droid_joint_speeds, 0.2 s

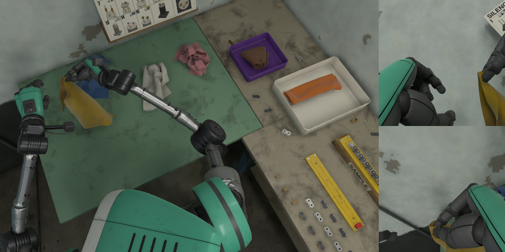R joints 61 20 -40 87 48 -49 89, 651 35 1193, 20 93 -31, 96 -25 -12, 0, tips 14 41 125, 18 51 125, 6 45 63, -10 43 56, -22 41 51. L joints 52 33 -32 112 16 -59 36, 625 121 1208, 69 -14 -71, -70 14 -70, 18, tips 15 -24 124, 15 -69 125, 6 -44 74, -10 -41 65, -21 -40 60. Torso joints 312. Base. Camera -14 -92 2042, 35 -17 -92, -45 -89 0

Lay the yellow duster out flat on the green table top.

[0.05, 0.07, 0.00, 0.00, 0.10, -0.04, -0.18, 1.00, 0.000, 0.000, 0.000, 0.000, 0.000, 0.000, 0.000, 0.000, 0.000, 0.000, 0.000, 0.000, 0.000, 0.000, 0.000, -0.09, 0.12, 0.08, 0.18, 0.09, -0.01, -0.01, 0.78, 0.000, 0.000, 0.000, 0.000, 0.000, 0.000, 0.000, 0.000, 0.000, 0.000, 0.000, 0.000, 0.000, 0.000, 0.000, 0.000, 0.000, 0.000, 0.00]
